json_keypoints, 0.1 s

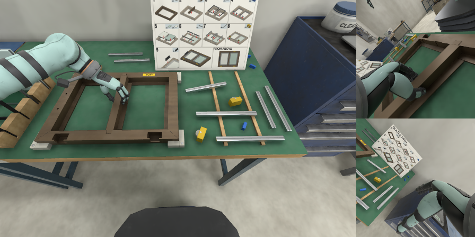R 367 -417 348, 0 0 -100, 100 0 0, 81, tips 13 -10 103, 18 89 104, 3 89 105. L 543 206 27, -8 -2 -100, 11 99 -3, 18, tips 15 -24 104, 19 -55 106, 4 -54 105. Base. Camera 185 -2 430, 56 -2 -83, -3 -100 1
{"right": {"points": [367.5, -416.8, 468.4, 316.8, -416.7, 348.6, 417.4, -416.7, 348.2], "thumb": [12.6, -10.3, 103.3], "index": [17.8, 89.0, 104.3], "middle": [3.4, 89.5, 105.3]}, "left": {"points": [551.9, 208.7, 146.2, 544.6, 224.7, 26.0, 540.5, 186.8, 27.2], "thumb": [15.5, -23.6, 104.2], "index": [18.9, -54.8, 105.6], "middle": [4.5, -54.0, 104.8]}, "base": [0.0, 0.0, 0.000]}

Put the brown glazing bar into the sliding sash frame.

{"right": {"points": [367.2, -416.4, 468.9, 316.5, -416.3, 349.1, 417.1, -416.4, 348.8]}, "left": {"points": [551.6, 209.6, 158.2, 543.5, 217.7, 38.2, 541.0, 195.1, 39.1], "thumb": [16.3, -47.0, 95.3], "index": [16.4, -35.9, 98.4], "middle": [4.1, -44.8, 100.7]}, "base": [0.1, 0.0, 0.000]}
